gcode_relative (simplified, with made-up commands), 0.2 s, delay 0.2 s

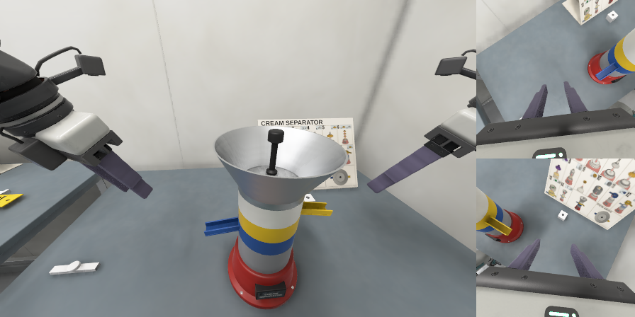R 427 -341 1010, 37 17 -91, 42 -91 0, 80. L 427 190 1010, 37 -17 -91, -42 -91 0, 44. Base. Camera 161 -5 1208, 89 -5 -46, -5 -100 0

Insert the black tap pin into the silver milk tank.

M2
